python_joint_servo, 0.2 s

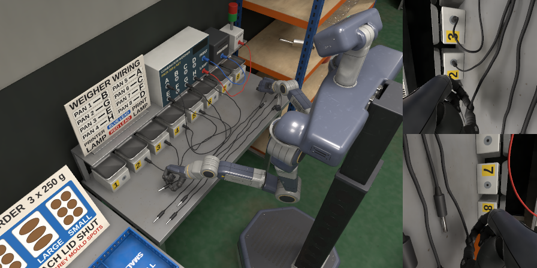R joints 69 -4 -42 100 1 -42 -64, 468 -409 30, 23 -67 -71, 95 32 0, 2, tips 18 34 106, 18 58 108, 7 43 65, -9 40 58, -21 40 53. L joints 87 -11 -63 102 -9 -41 -60, 475 367 34, 22 67 -71, -95 31 0, 3, tips 17 -34 106, 18 -59 108, 7 -45 63, -10 -42 56, -22 -42 51. Torso joints 589. Base. Camera -145 917 1236, 42 -53 -74, -79 -62 -1
right.servo_j([1.207, -0.073, -0.732, 1.750, 0.026, -0.726, -1.118])
right.gripper.move(0.002)
right.move_thumb(0.018, 0.034, 0.106)
right.move_index(0.018, 0.058, 0.108)
right.move_middle(0.007, 0.043, 0.065)
right.move_ring(-0.009, 0.040, 0.058)
right.move_little(-0.021, 0.040, 0.053)
left.servo_j([1.521, -0.200, -1.099, 1.783, -0.157, -0.720, -1.056])
left.gripper.move(0.003)
left.move_thumb(0.017, -0.034, 0.106)
left.move_index(0.018, -0.059, 0.108)
left.move_middle(0.007, -0.045, 0.063)
left.move_ring(-0.010, -0.042, 0.056)
left.move_little(-0.022, -0.042, 0.051)
torso.move(0.589)
base.move(0.000, 0.000, 0.000)

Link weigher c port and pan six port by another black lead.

right.servo_j([1.205, -0.051, -0.709, 1.754, 0.142, -0.757, -1.238])
right.gripper.move(0.000)
right.move_thumb(0.019, 0.041, 0.103)
right.move_index(0.019, 0.052, 0.105)
right.move_middle(0.007, 0.044, 0.063)
right.move_ring(-0.010, 0.041, 0.056)
right.move_little(-0.021, 0.041, 0.051)
left.servo_j([1.465, -0.196, -1.052, 1.863, -0.072, -0.798, -1.149])
left.gripper.move(0.000)
left.move_thumb(0.019, -0.040, 0.102)
left.move_index(0.019, -0.052, 0.104)
